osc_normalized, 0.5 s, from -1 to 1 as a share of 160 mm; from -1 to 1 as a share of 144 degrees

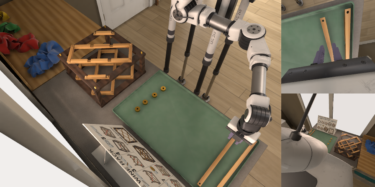R 540 561 69, 0 0 -100, -3 100 0, 25. Base. Camera 1024 527 934, -35 -41 -84, -72 70 -4

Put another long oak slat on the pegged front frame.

[0.002, 0.006, -0.107, 0.000, 0.000, 0.000, 0.54, 0.000, 0.000, 0.000]
